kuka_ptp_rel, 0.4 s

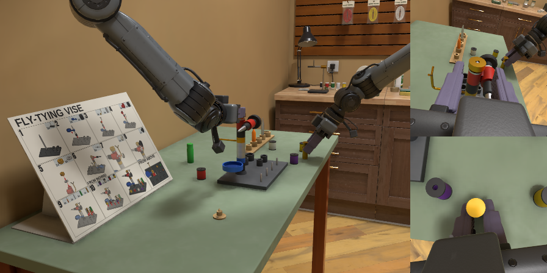R joints -6 42 -44 90 -24 -15 16, 310 -173 38, 29 50 -82, 87 -50 0, 17. L joints -5 59 -93 106 53 25 28, 191 154 215, 69 -71 -15, -71 -70 0, 40. Torso joints 707. Base. Camera -839 594 424, 92 -32 -24, -33 -94 -3

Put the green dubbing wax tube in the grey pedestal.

R: GRIP(11.1)
L: PTP_REL {A1 6.39, A2 10.47, A3 1.00, A4 11.31, A5 -12.72, A6 -15.15, A7 0.12}
L: GRIP(40.0)
